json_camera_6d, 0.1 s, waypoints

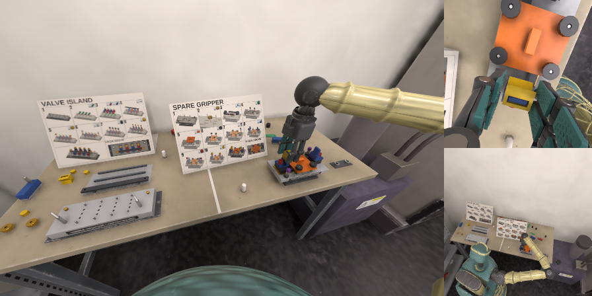R 257 21 570, 0 78 62, 25 60 -76, 42. Base. Camera 502, 0 -78 -63
{"arm": {"position": [0.257, 0.021, 0.570], "rotation": [0.967, -0.160, 0.198, 0.254, 0.602, -0.757], "gripper": 0.042}, "base": [0.000, 0.000, 0.000]}

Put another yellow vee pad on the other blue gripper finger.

{"arm": {"position": [0.257, 0.020, 0.569], "rotation": [0.965, -0.160, 0.207, 0.262, 0.602, -0.754], "gripper": 0.038}, "base": [0.000, 0.000, 0.000]}
